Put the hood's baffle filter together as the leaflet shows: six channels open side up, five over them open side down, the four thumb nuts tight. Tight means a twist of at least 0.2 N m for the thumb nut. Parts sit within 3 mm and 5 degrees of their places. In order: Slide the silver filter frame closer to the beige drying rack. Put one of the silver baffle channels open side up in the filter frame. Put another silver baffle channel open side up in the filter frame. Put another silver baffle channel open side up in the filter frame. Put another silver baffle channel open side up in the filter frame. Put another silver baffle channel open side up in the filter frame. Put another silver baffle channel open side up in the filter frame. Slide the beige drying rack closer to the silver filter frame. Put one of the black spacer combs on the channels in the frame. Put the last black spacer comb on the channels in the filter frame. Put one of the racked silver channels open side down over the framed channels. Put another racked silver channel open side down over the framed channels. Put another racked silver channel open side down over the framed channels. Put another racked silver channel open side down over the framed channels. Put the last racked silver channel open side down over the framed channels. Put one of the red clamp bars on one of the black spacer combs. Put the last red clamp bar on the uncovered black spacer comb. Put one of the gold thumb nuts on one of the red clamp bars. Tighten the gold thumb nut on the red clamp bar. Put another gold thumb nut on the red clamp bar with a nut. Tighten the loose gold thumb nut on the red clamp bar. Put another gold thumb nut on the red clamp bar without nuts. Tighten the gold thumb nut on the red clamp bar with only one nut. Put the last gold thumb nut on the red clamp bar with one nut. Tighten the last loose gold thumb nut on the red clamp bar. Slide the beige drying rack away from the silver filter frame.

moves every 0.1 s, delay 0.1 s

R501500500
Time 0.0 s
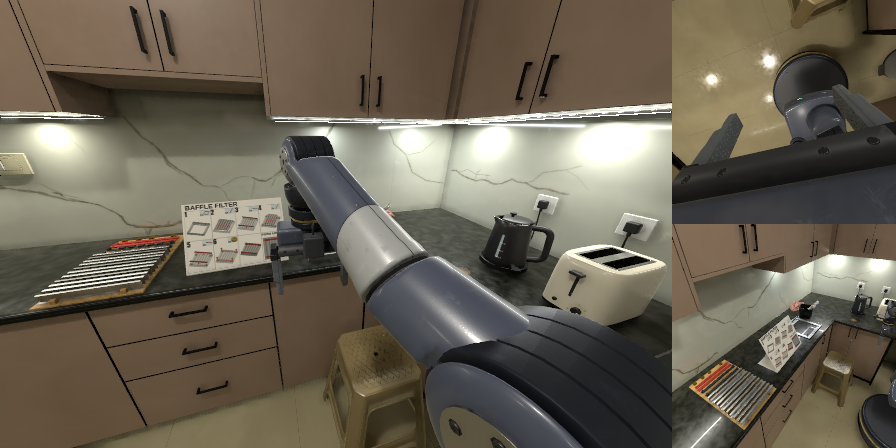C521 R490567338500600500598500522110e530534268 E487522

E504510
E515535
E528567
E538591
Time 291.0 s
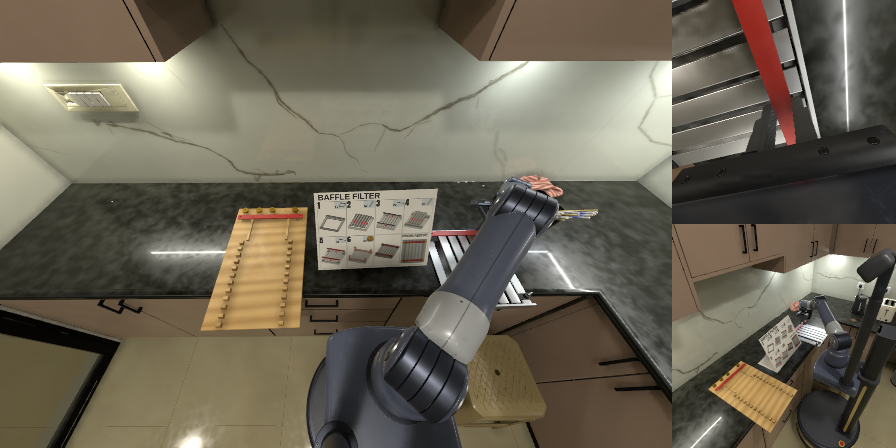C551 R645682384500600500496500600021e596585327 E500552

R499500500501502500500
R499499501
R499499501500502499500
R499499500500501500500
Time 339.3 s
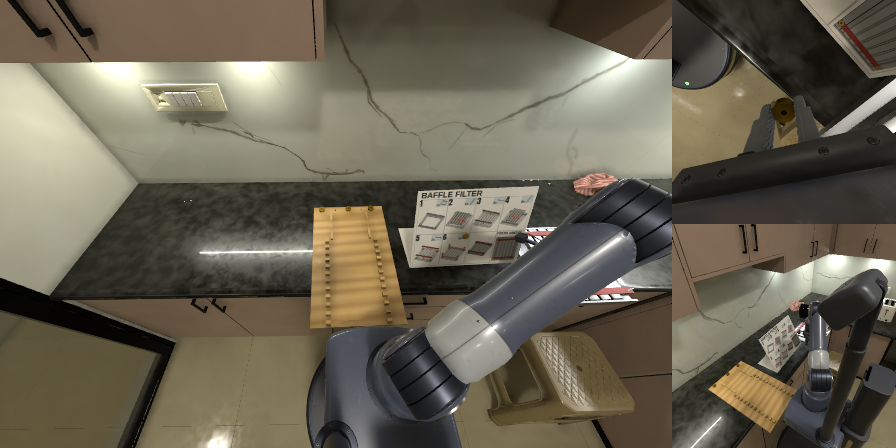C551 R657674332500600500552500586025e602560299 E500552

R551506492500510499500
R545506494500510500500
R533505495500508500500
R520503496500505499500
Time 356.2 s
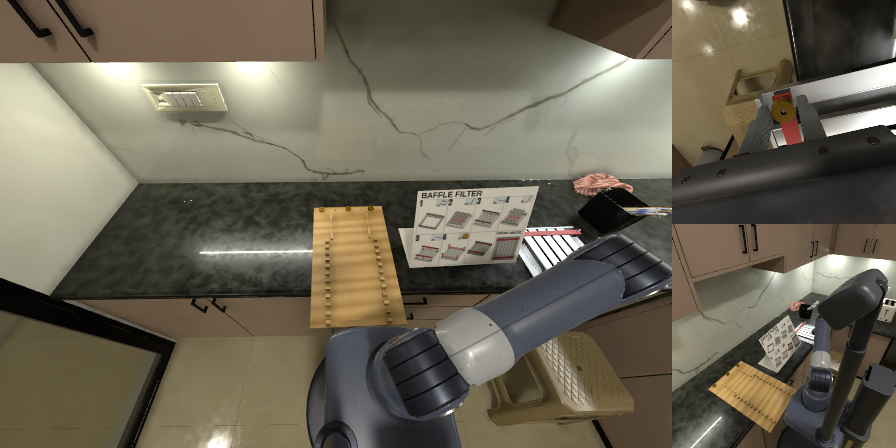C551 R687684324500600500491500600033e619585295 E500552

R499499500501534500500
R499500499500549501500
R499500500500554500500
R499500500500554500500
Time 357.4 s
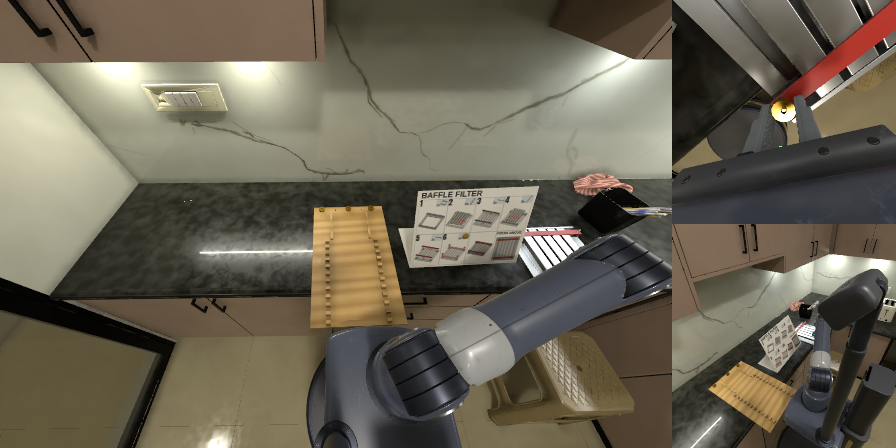C551 R687684324500600500588500453026e619585295 E500552

R501499500501554500500
R501499500501554500500
R501499500501555500500
R501499500500555500500
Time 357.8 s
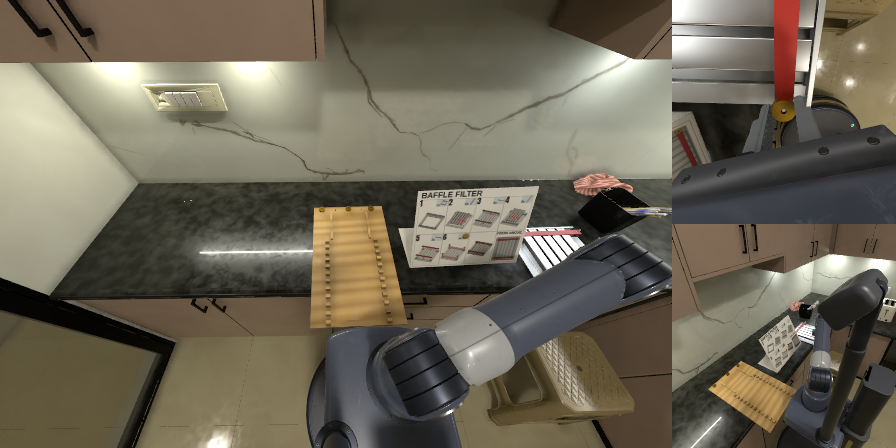C551 R687684324500600500526500403026e619585295 E500552

R501499500500554499500
R501499499500553499500
R501499499500554499500
R500499499500555499500
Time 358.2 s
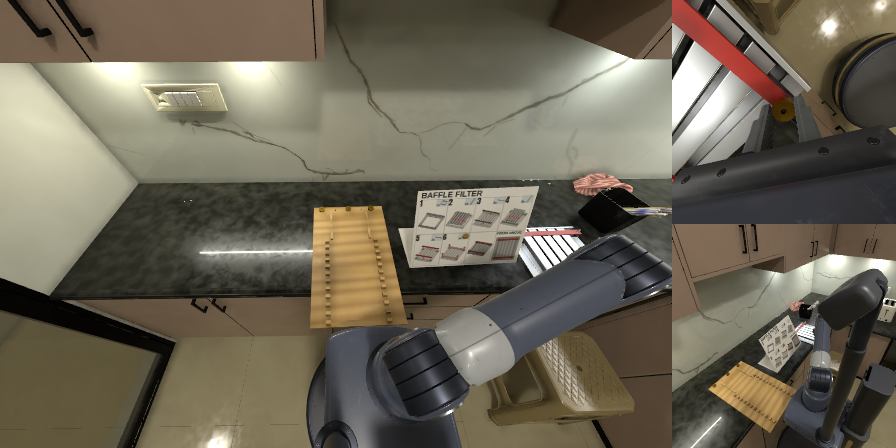C551 R687684324499600500447500415026e619585295 E500552

R500499499500555500500
R500499499500555500500
R500499499500554500500
R500499499500554500500
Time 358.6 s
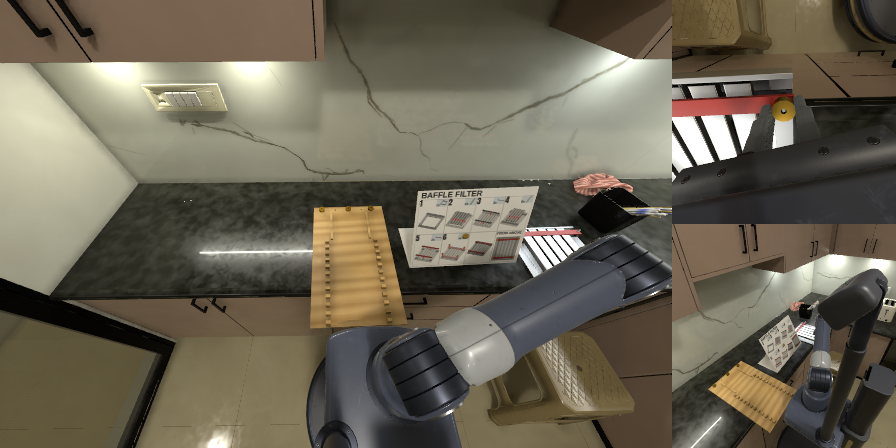C551 R687684324500600501402500482026e619585295 E500552

R500499499500553500500
R500499499499554500500
R499499499500554500500
R499499499500542500500
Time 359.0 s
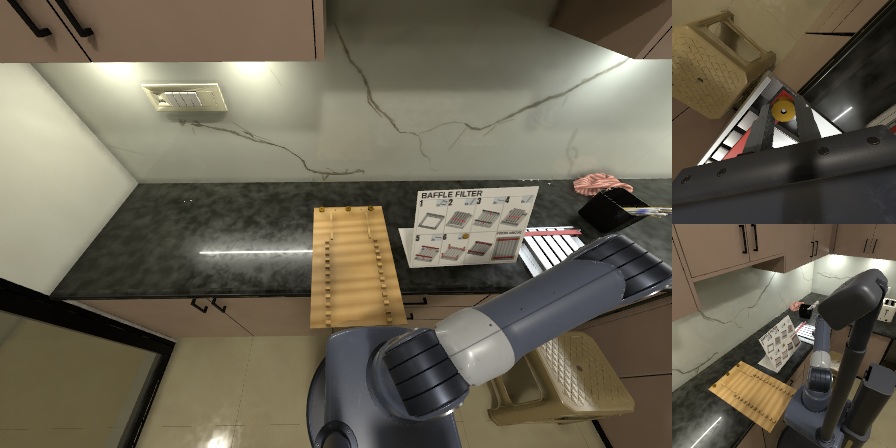C551 R687684324500600500419500559026e619585295 E500552

R499499499500521500500
hold
hold
R499498499500499500515
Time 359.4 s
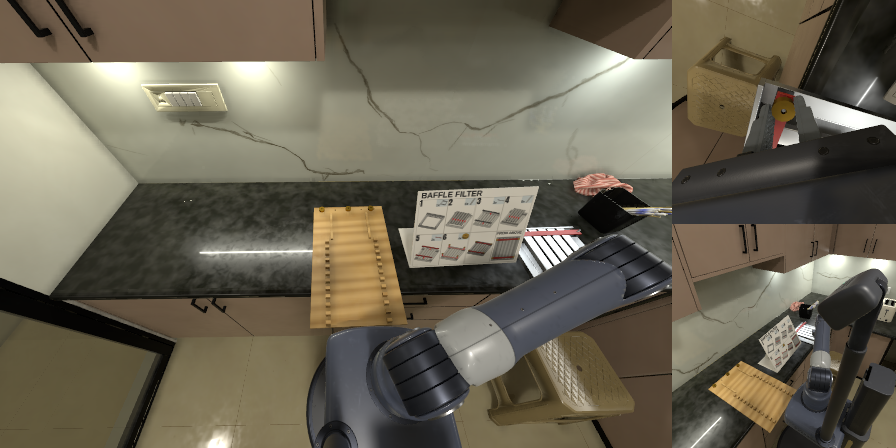C551 R687684324500600500440500580026e619585295 E500552

R499498499500500500507
R499499499500500500500
hold
R499499500500496500500
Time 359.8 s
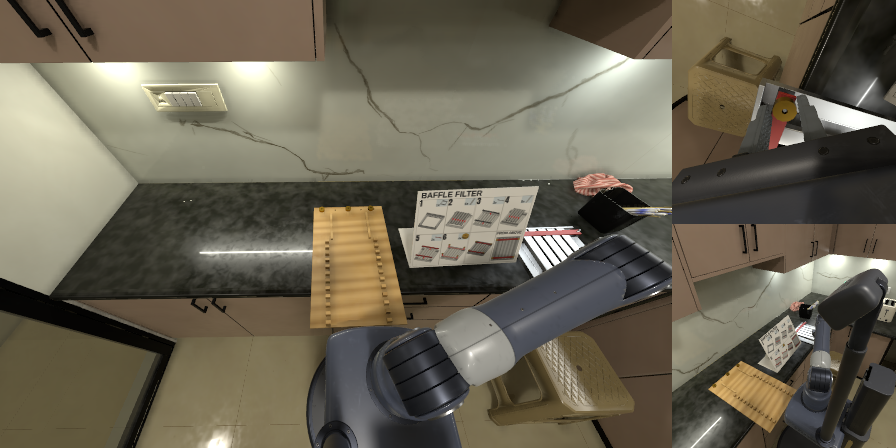C551 R687684324500600500439500580033e619585295 E500552

R499499500500477500500
R499499500500457500500
R499499500500448500500
R499499500500446500500
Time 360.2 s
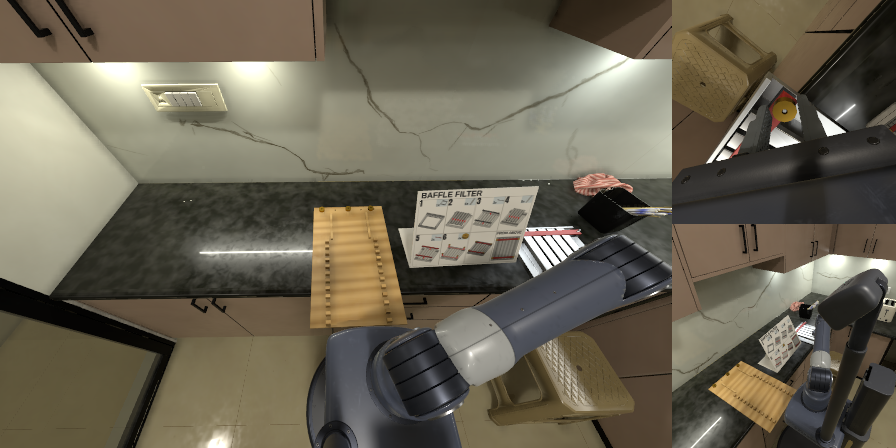C551 R687684324500600500416500555033e619585295 E500552

R499499500500446500500
R499499500500446500500
R499499500500446500500
R499500500501446500500
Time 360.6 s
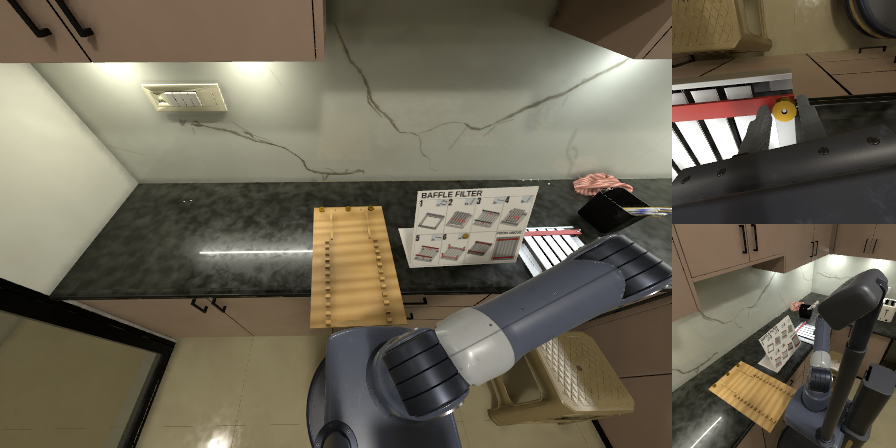C551 R687684324500600500406500466033e619585295 E500552

R499500499501446500500
R499499499500445499500
R499498500500445499500
R499499500500446500500
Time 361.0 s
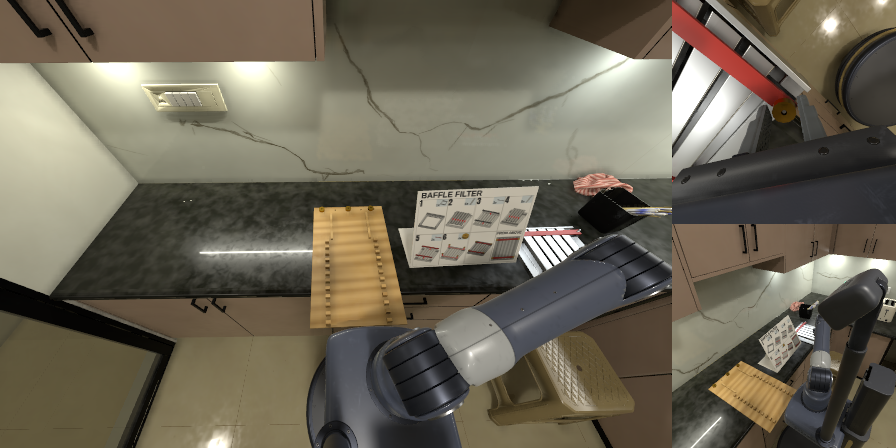C551 R687684324500600500461500408033e619585295 E500552

R499499499500446500500
R499499499500446500500
R499499500500447500500
R499500500500446500500
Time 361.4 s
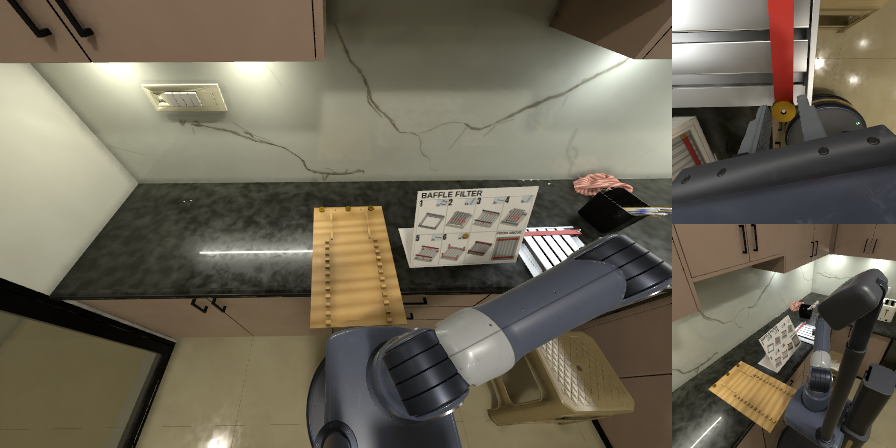C551 R687684324500600500541500409033e619585295 E500552

R499499500500446500500
R499499499500445499500
R499499499500446499500
R499499500500446500500
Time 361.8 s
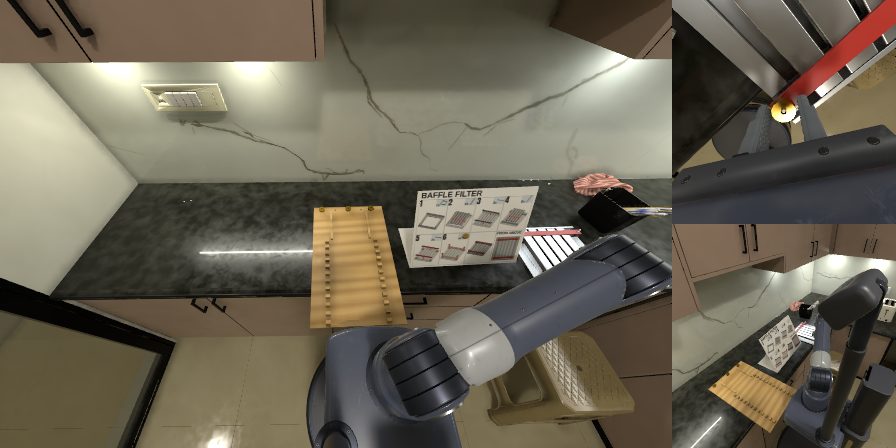C551 R687684324500600500595500468033e619585295 E500552

R499499500500446500500
R499499500500445500500
R499498500500446499500
R499499500500446499500
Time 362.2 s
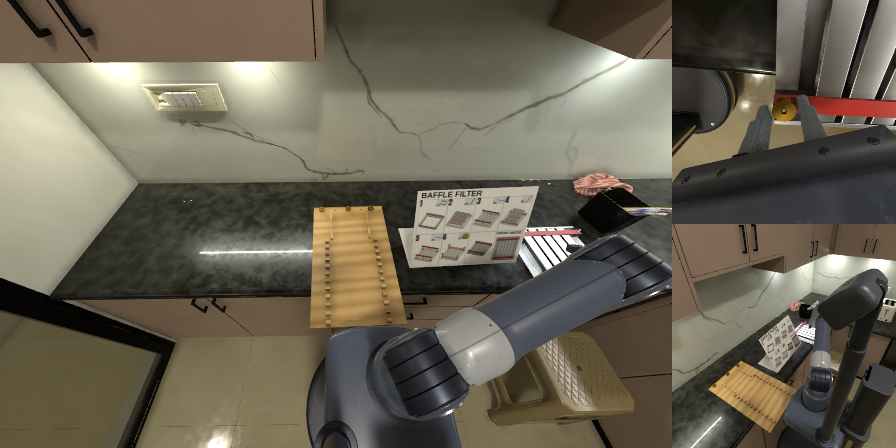C551 R687684324500600500588500547033e619585295 E500552

R499499499500445500500
R499500499500446500500
R499499500500446500500
R499499500500450500500
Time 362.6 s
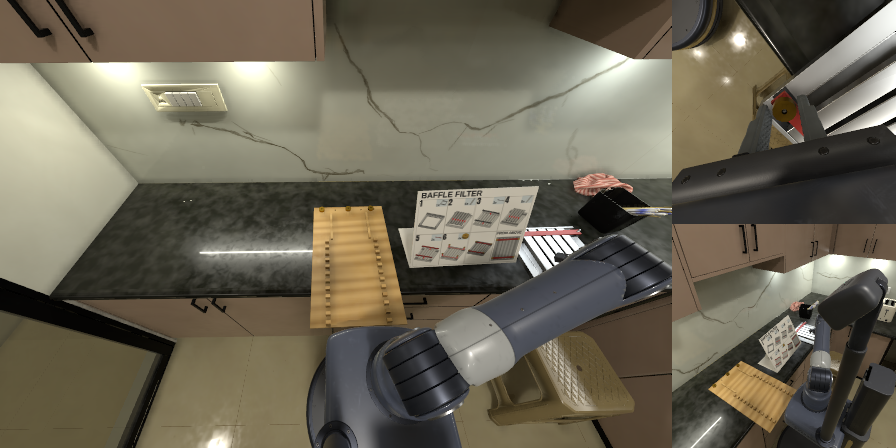C551 R687684324500600500535500594033e619585295 E500552

R499499500500469500500
R499499500500493499467
R499499500500521499500
R499499500500543500500
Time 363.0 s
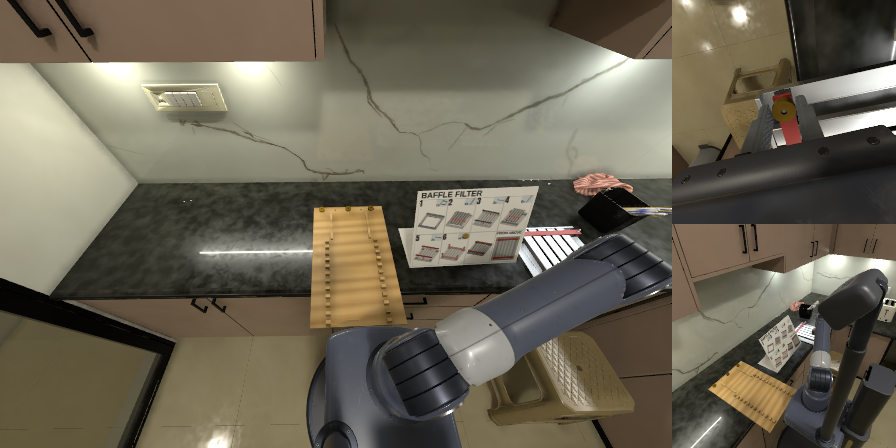C551 R687684324500600500494500600027e619585295 E500552

R500499500500553500500
R500499500500555500500
R500499500500554500500
R500499499500554500500
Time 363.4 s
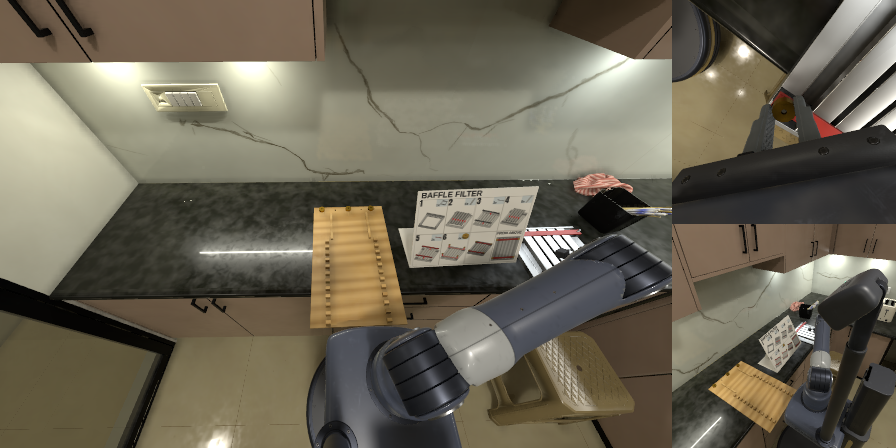C551 R687684324500600500558500582026e619585295 E500552

R500499499500554500500
R500499499500555500500
R500499500500555500500
R500499500500554500500
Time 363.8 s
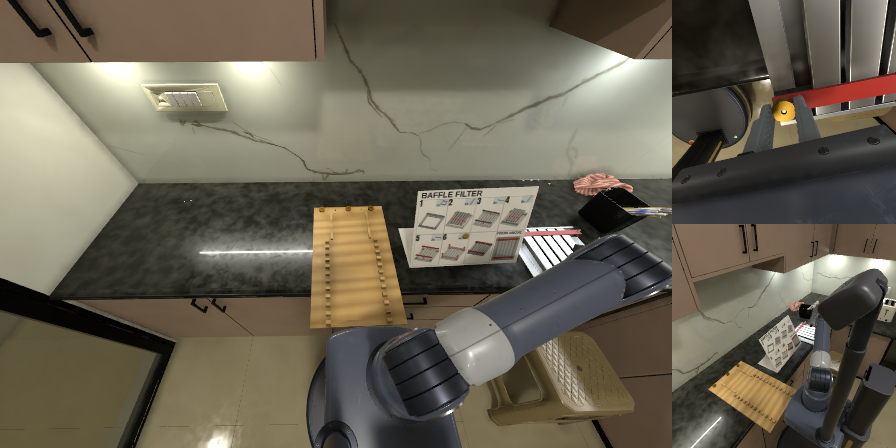C551 R687684324500600500600500502026e619585295 E500552

R500499500500554500500
R500499499500554500500
R500499500500554500500
R500499500500555500500
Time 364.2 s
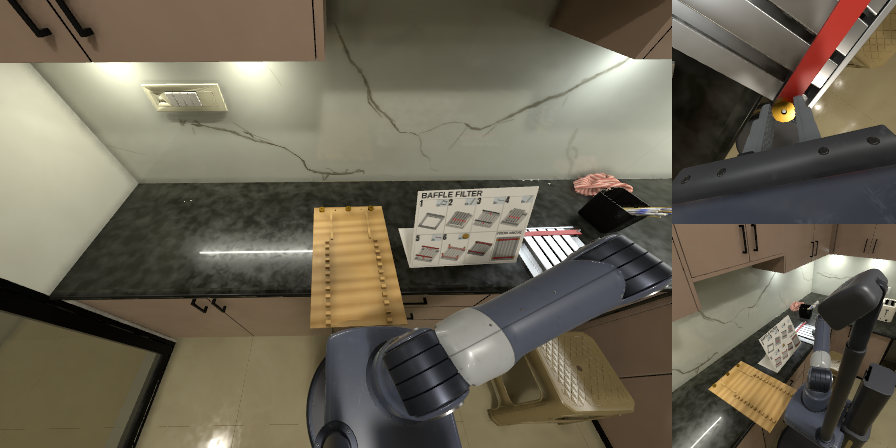C551 R687684324500600500577500436026e619585295 E500552

R500499500500554500500
R500499500500554499500
R500499500500554499500
R500499500500554500500
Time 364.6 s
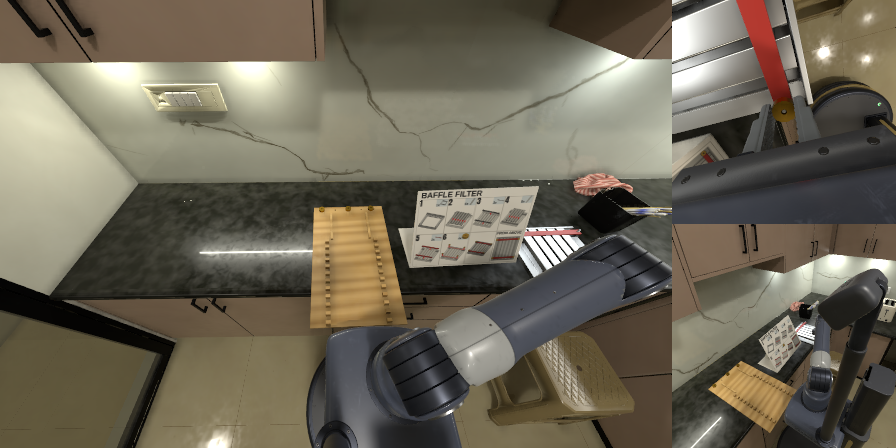C551 R687684324500600500506500400026e619585295 E500552

R499499500500555500500
R499498500500555500500
R499498500500554500500
R499499500500554500500
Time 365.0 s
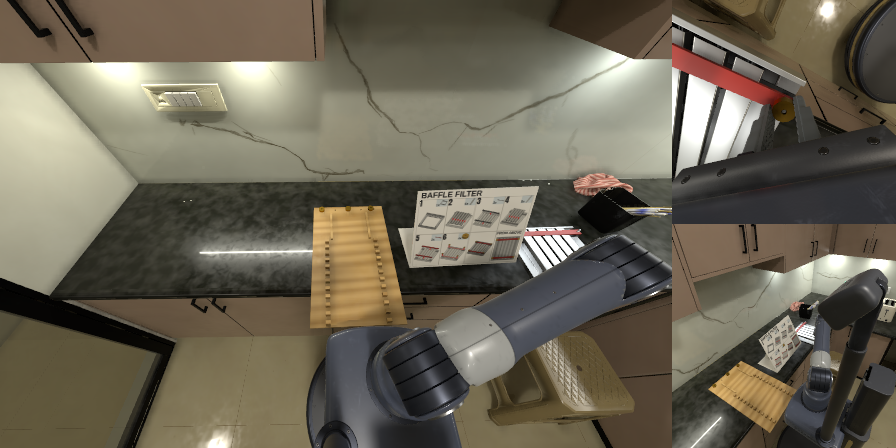C551 R687684324500600500430500428026e619585295 E500552

R499499500500554500500
R499498500500554500500
R499498499500554500500
R499498499500553500500
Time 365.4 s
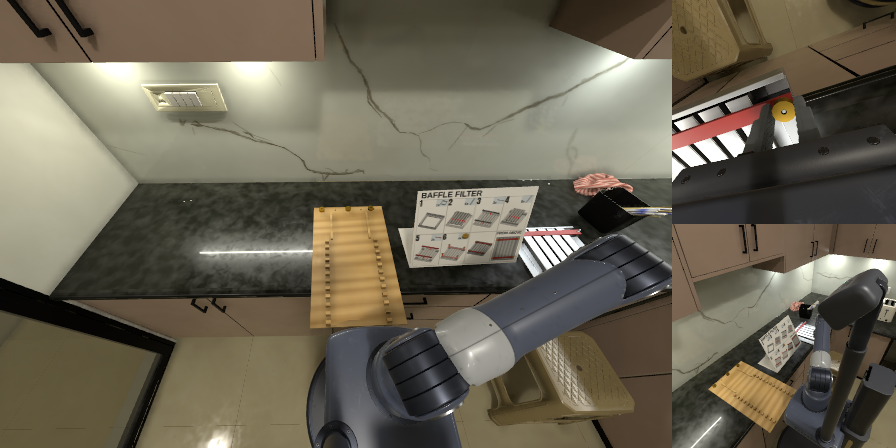C551 R687684324500600500401500512026e619585295 E500552

R499498499500554500500
R499498499500550500500
R499498500500531500500
R499498500500511500500
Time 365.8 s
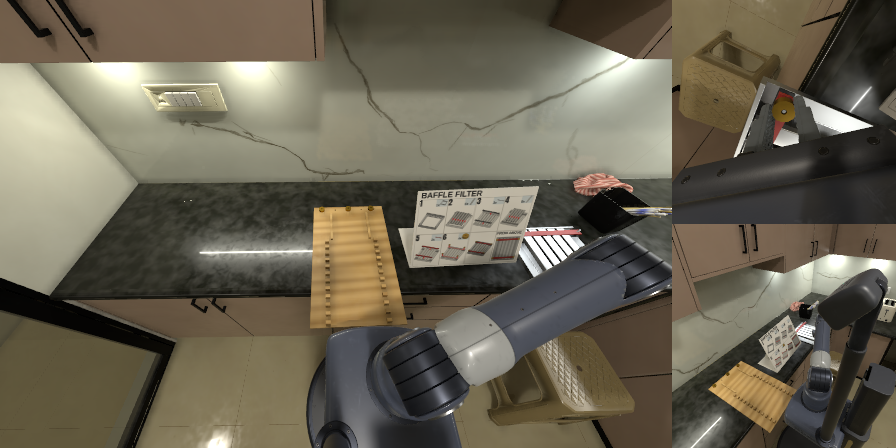C551 R687684324500600500432500573026e619585295 E500552

R499498500500502500500
hold
R499498499500500500515
R499498499500500500508
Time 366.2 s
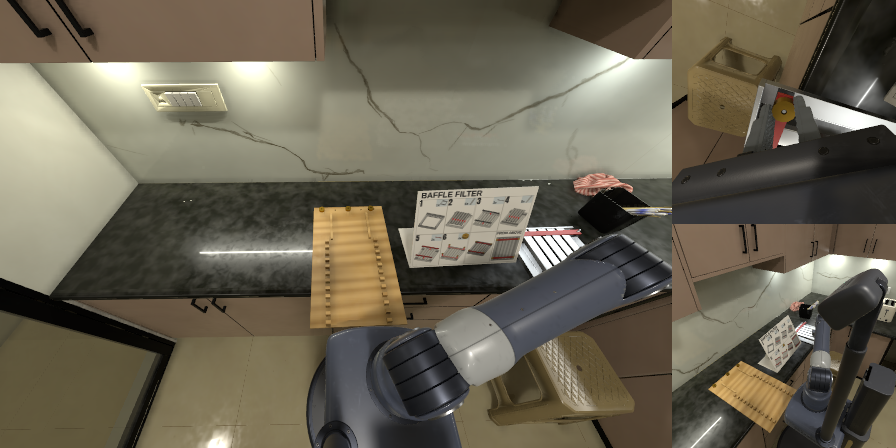C551 R687684324500600500439500580026e619585295 E500552

hold
hold
R499500500500496500500
R499500500500477500500
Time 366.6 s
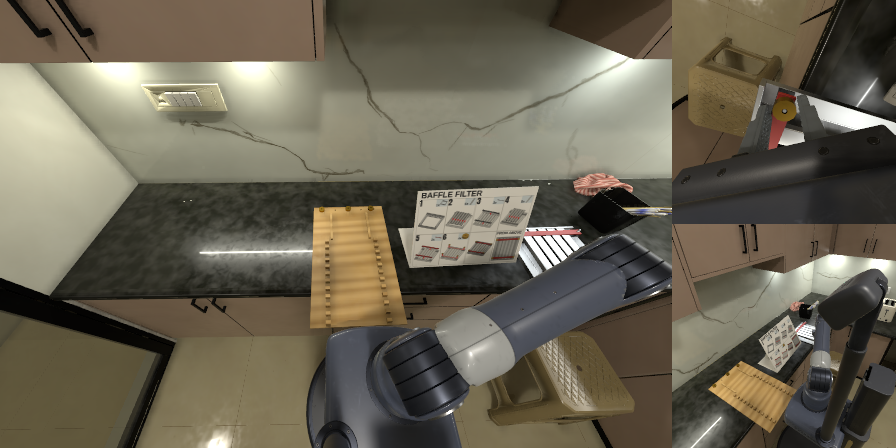C551 R687684324500600500439500579034e619585295 E500552

R499499500500457500500
R499499500500448500500
R499499500500446500500
R499499499500445500500
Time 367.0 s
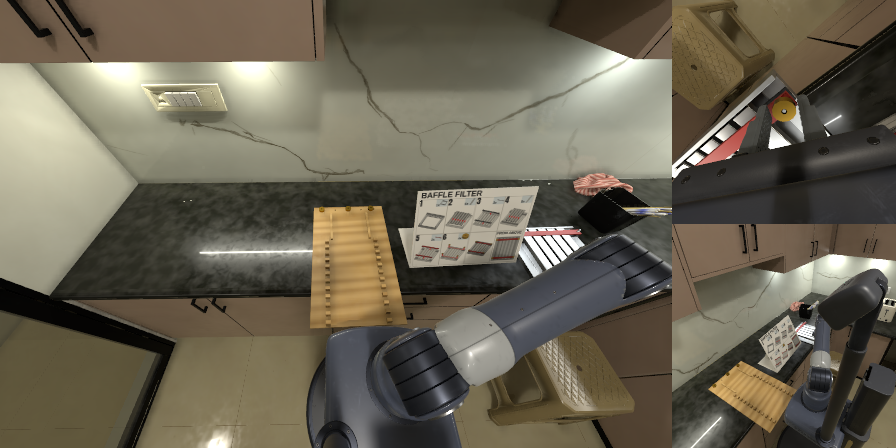C551 R687684324500600500404500527034e619585295 E500552

R499499499500446500500
R499499500500446500500
R499499500500446500500
R500499500500445500500
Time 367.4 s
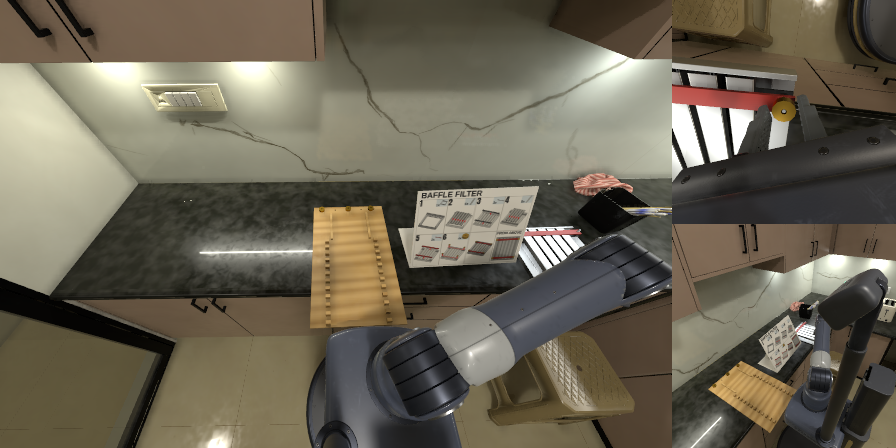C551 R687684324500600500415500448034e619585295 E500552

R500499499500446500500
R499500499500447500500
R499499500500445500500
R499499500500446500500
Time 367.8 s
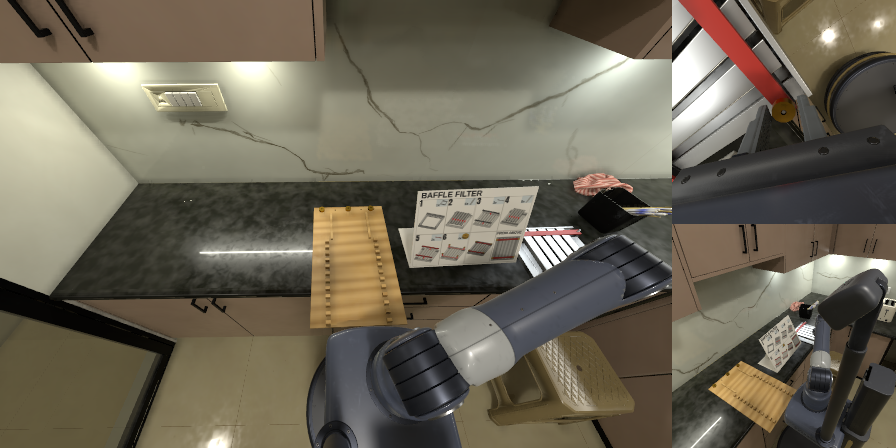C551 R687684324500600500481500402034e619585295 E500552

R499499500500447500500
R499499500500446500500
R499499500500445500500
R499499499500446500500
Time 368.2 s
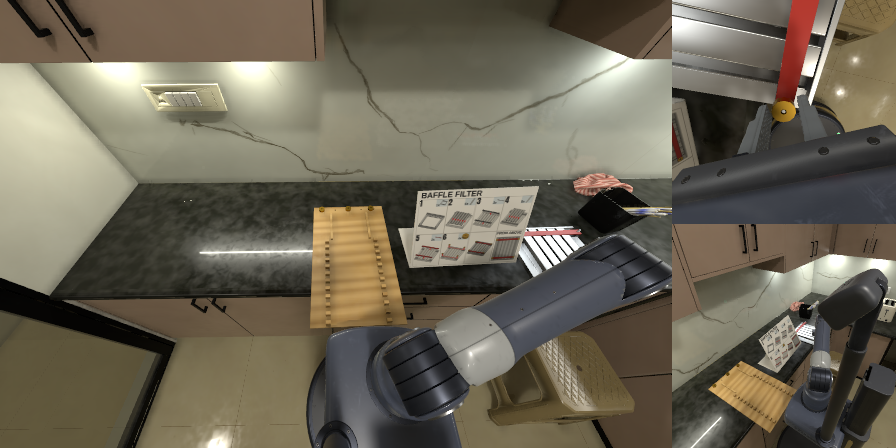C551 R687684324500600500558500419034e619585295 E500552

R499499499500446500500
R499499500500447500500
R499499500500446500500
R499499500500445500500
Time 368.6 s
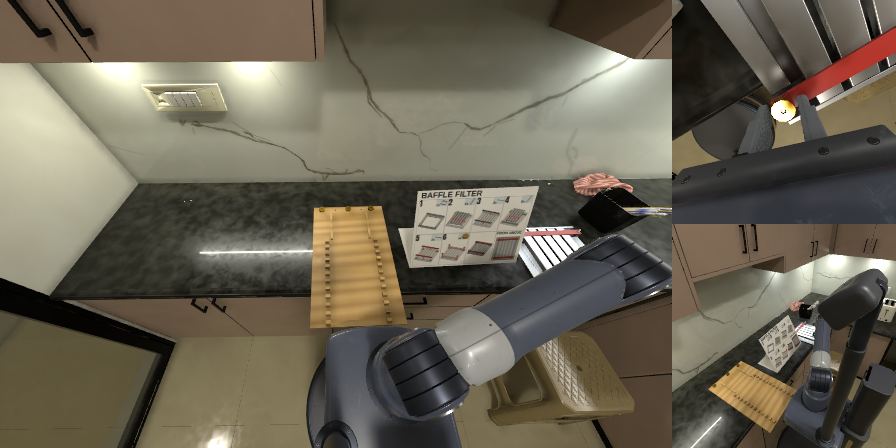C551 R687684324500600500599500487034e619585295 E500552

R499499500501445500500
R499499500501446500500
R499499499500446499500
R499499499500446499500
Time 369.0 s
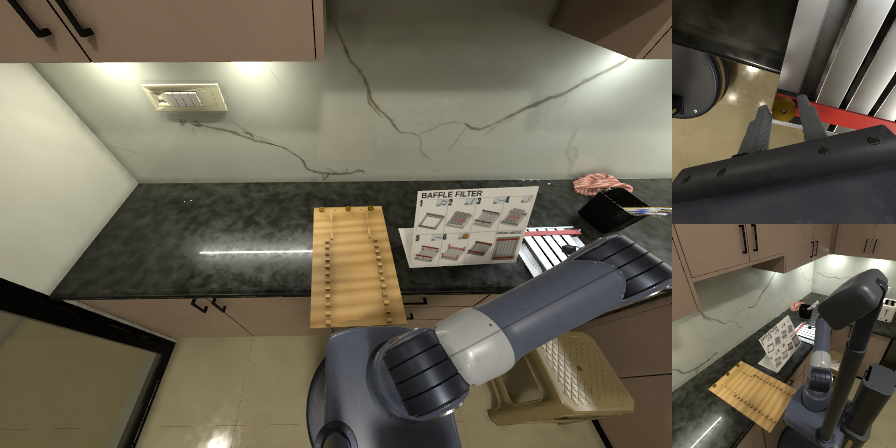C551 R687684324500600501583500556034e619585295 E500552

R499499500500446500500
R499499500500446500500
R499499499500449500500
R499499499500469500500
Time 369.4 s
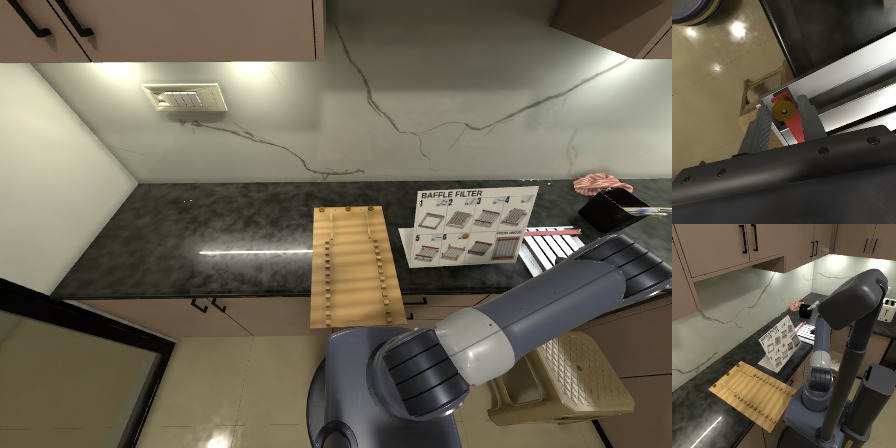C551 R687684324500600500506500600034e619585295 E500552

R499499500500492499467
R499499500500520499500
R499499500500541500500
R499499499500549500500
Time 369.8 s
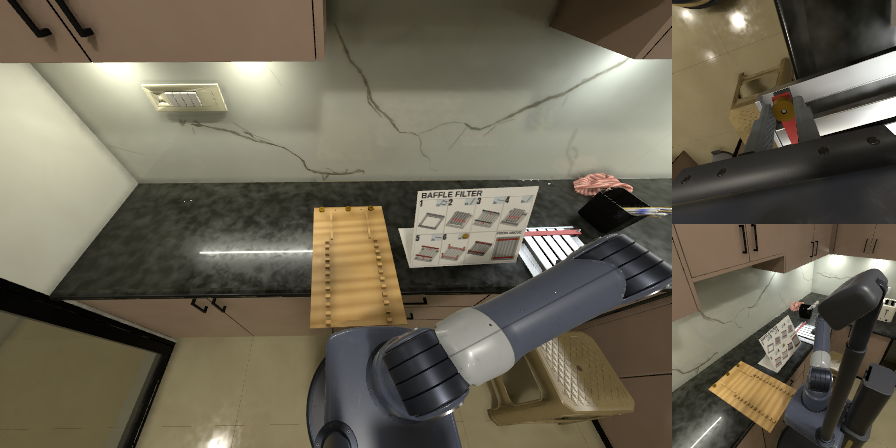C551 R687684324500600500509500600025e619585295 E500552

R499499500500551500500
R499499500500551500500
R499499500500551500500
R499499500500551500500
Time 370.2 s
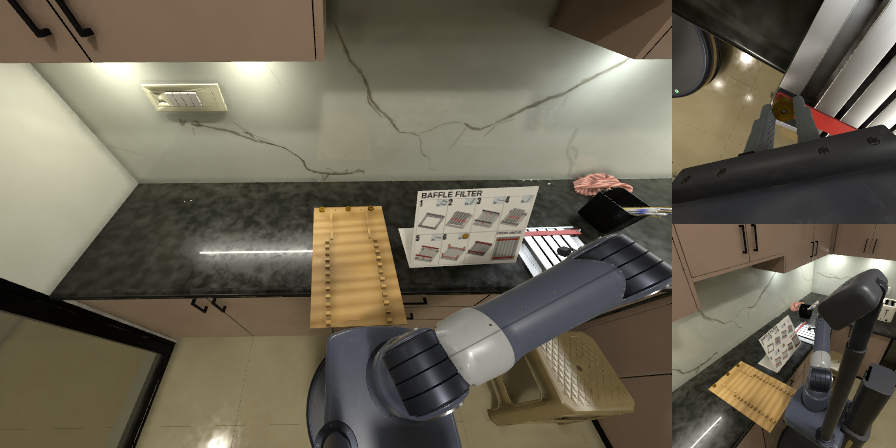C551 R687684324500600500576500565024e619585295 E500552

R499499500500551500500
R499499500500550500500
R499499500500551500500
R499499500500551500500
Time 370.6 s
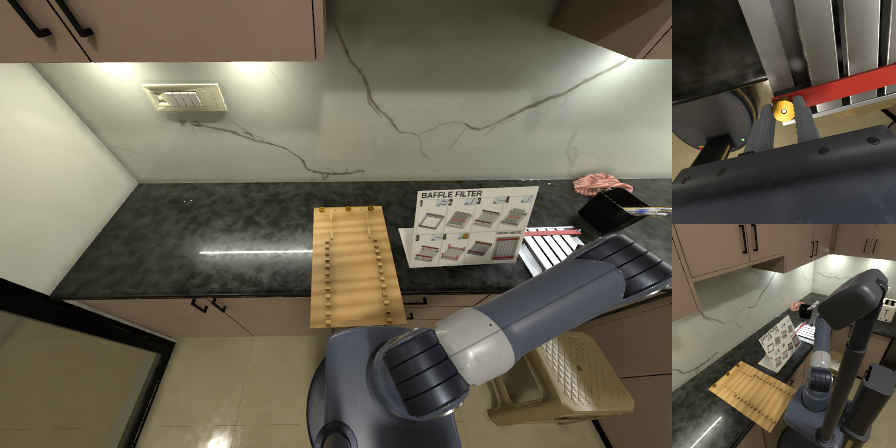C551 R687684324500600500600500494024e619585295 E500552

R499499500500551500500
R499499500500551500500
R499499500500551500500
R499499499500551500500
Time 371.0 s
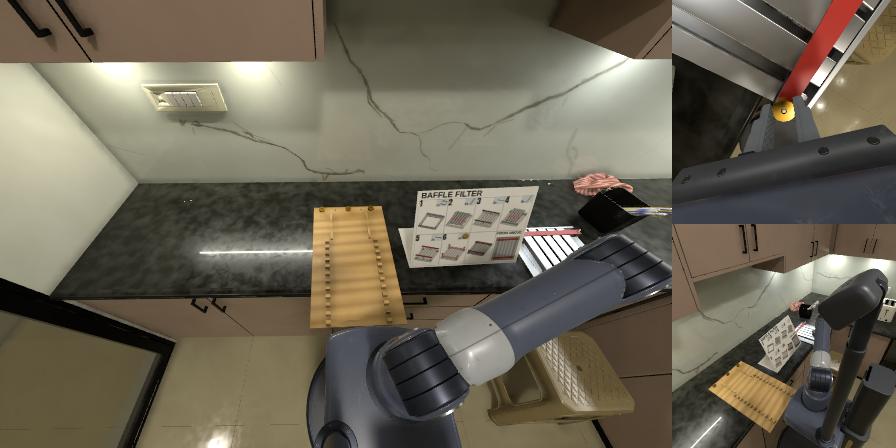C551 R687684324500600500568500426024e619585295 E500552

R499499499500551500500
R499499499500551500500
R499499499500551500500
R499499499500551500500
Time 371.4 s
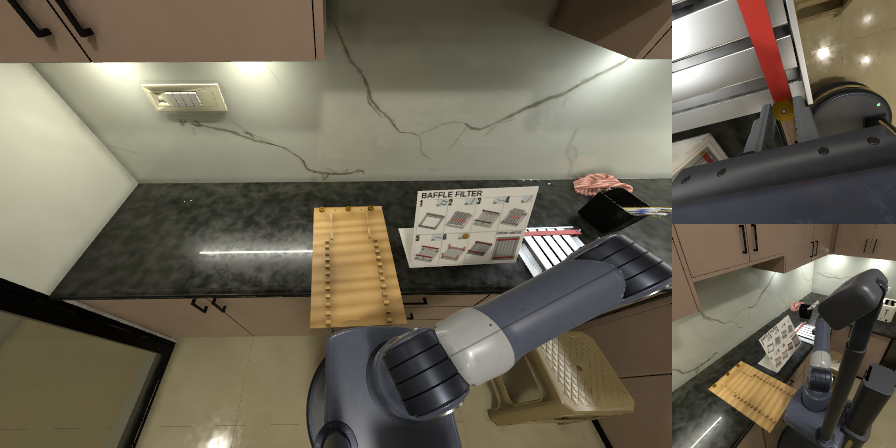C551 R687684324500600500497500400024e619585295 E500552

R499499499500551500500
R499499500500551500500
R499499500500547500500
R499499500500530500500
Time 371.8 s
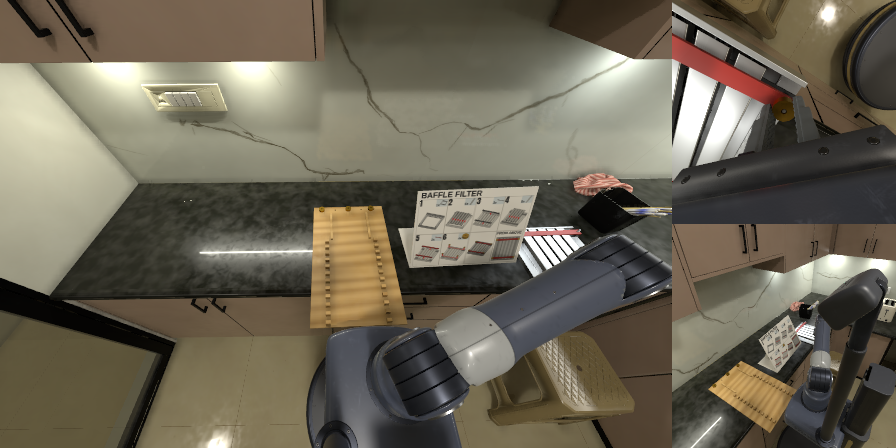C551 R687684324500600500435500424024e619585295 E500552

hold
hold
R499499500500501500500
R499499500500501500515
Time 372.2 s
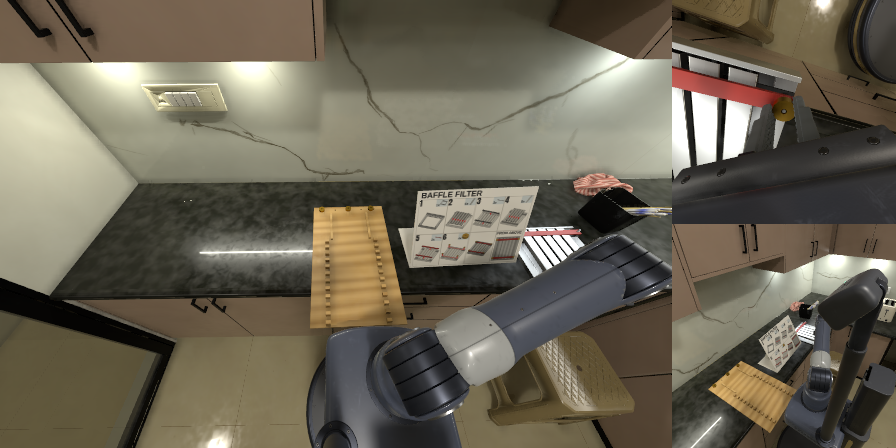C551 R687684324500600500418500443024e619585295 E500552

R499499500500501500512
hold
R499499499
R499498499
R499492500
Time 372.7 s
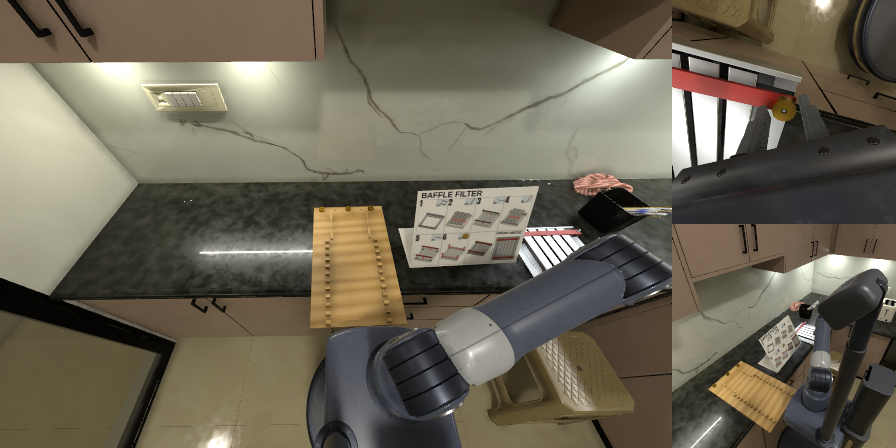C551 R687684324500600500418500443036e619585295 E500552

R499485500
R500483500
R500486499
R499492499
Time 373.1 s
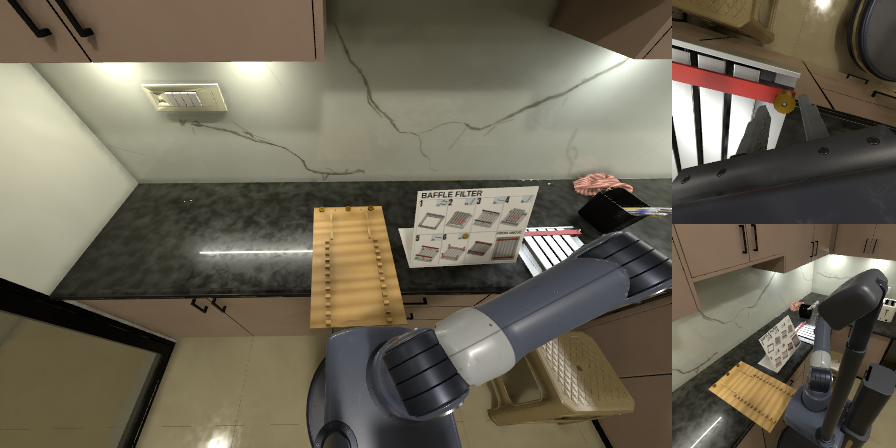C551 R687679324500600500417500444036e618582295 E500552

R499497500
R499499500
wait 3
R499500500
hold
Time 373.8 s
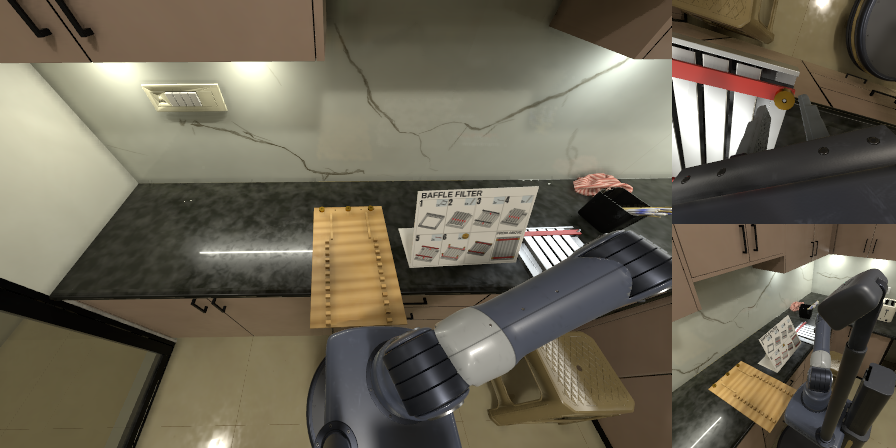C551 R687677324500600500417500444036e617581294 E500552

hold
hold
R489498501500496500500
R477497502500491500500
R464495504500486500500
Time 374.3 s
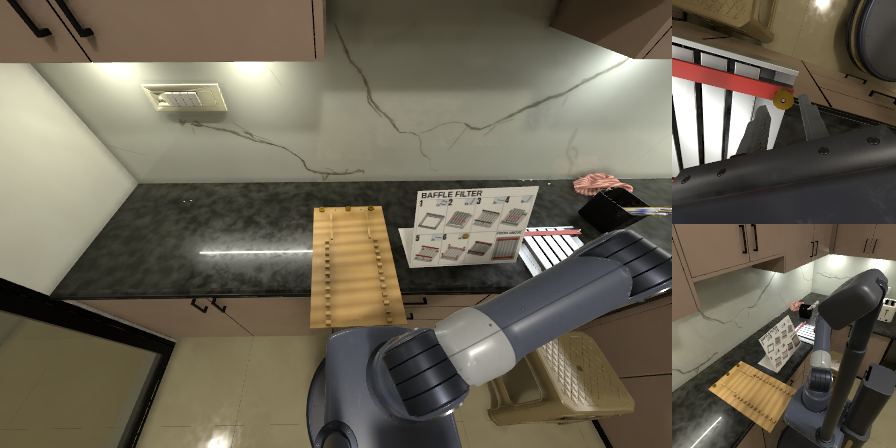C551 R686678324500600500419500442036e617580295 E500552

R456494506500482500500
R452493507500481500500
R452493506500481500500
R453494506500481500500
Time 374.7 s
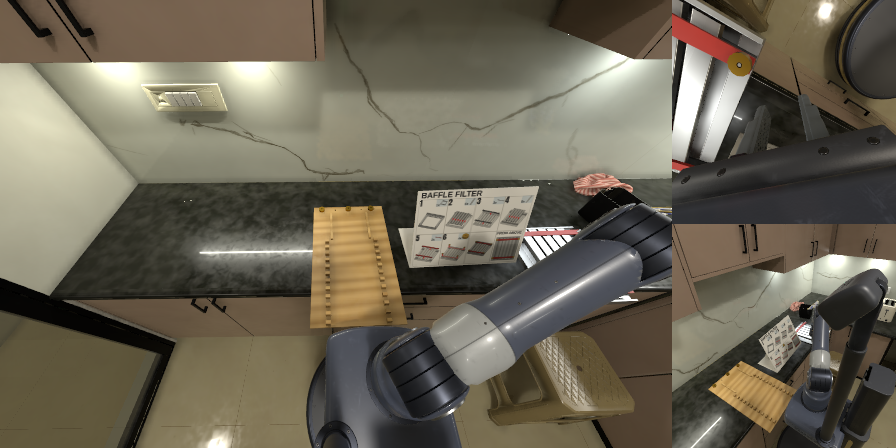C551 R668675326500600500436500423036e608566296 E500552

R453494506500481500500
R453494507500481501500
R454493507500481501500
R455495507500481500500
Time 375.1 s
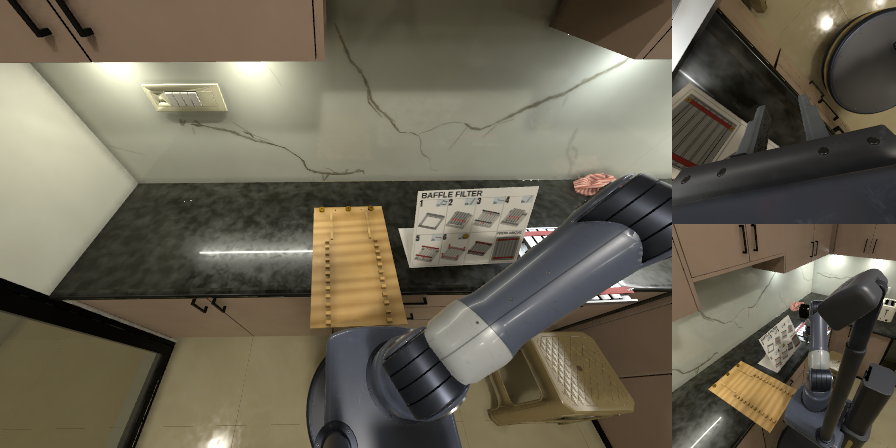C551 R648673329500600500461500408036e597554298 E500552

R454496507500481500500
R453496507500481501500
R453496508500481501500
R455496508500481500500
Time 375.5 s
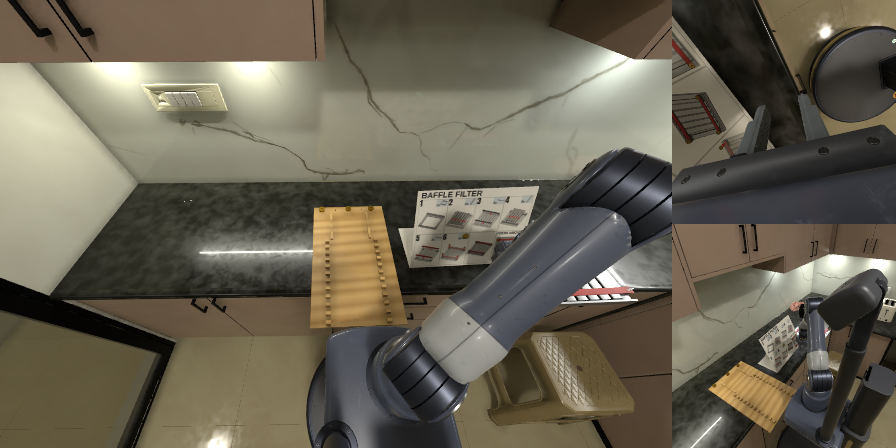C551 R627671333500600500490500401036e586546299 E500552

R456496508500481500500
R455497508500481501500
R456498508500481501500
R456499508500481500500
